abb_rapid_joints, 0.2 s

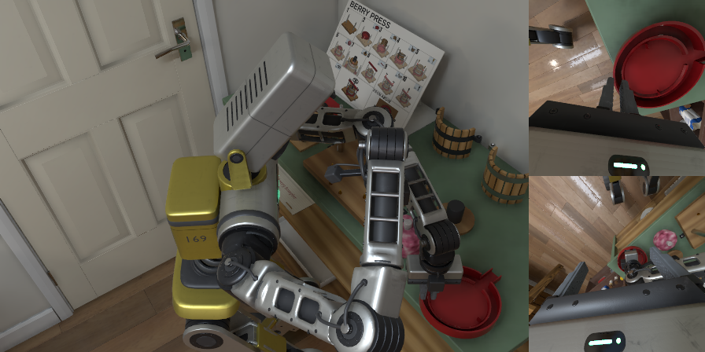R joints 120 43 -71 111 -52 115 -99, 301 -160 371, 0 0 -100, 0 100 0, 110. L joints 97 -13 -108 63 -75 76 -20, 435 -127 75, 0 0 -100, 100 -6 0, 12. Torso joints 329. Base. Camera 166 -804 1198, -7 69 -72, 100 1 -9
T_ROB_R: MoveAbsJ [120.4,42.7,-71.4,111.0,-51.5,115.3,-98.8], vmax, fine, tool0;
T_ROB_R: g_MoveTo 110.0;
T_ROB_L: MoveAbsJ [96.6,-13.1,-108.1,63.0,-75.2,75.7,-20.2], vmax, fine, tool0;
T_ROB_L: g_MoveTo 12.0;
Set_torso [329.3];
Set_base [0.0,0.0,0.0];

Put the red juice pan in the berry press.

T_ROB_L: MoveAbsJ [97.0,-13.3,-108.5,63.6,-74.7,75.3,-11.6], vmax, fine, tool0;
Set_base [-0.2,0.1,0.0];
